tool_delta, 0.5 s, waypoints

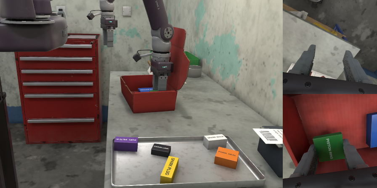R 75 304 929, -1 100 -1, -24 0 97, 54. L -159 178 1291, 1 100 1, -38 0 92, 60. Base. Camera 358, 1 32 95, 100 -3 0

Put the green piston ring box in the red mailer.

R500500535500499500490 L500500500500500500500 B500500500
